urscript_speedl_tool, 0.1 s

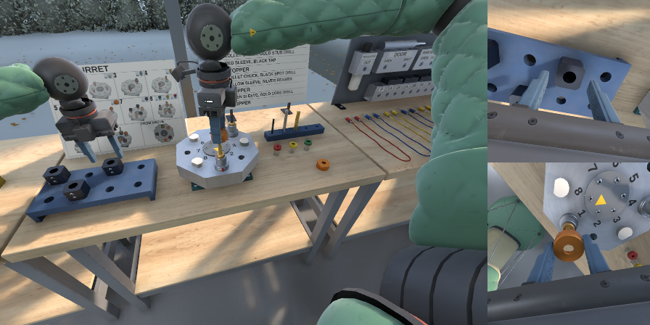R -60 269 422, 0 100 0, 12 0 99, 41. L -387 356 439, 0 100 0, 96 0 26, 58. Base. Camera 457, 0 65 76, 100 0 0

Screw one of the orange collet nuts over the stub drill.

speedl(in_tool([0.001, 0.000, 0.014, 0.00, 0.00, 0.00]), a=5) # right
rq_move(185) # right
speedl(in_tool([0.000, 0.000, 0.000, 0.00, 0.00, 0.00]), a=5) # left
rq_move(121) # left
set_base([0.000, 0.000, 0.00])
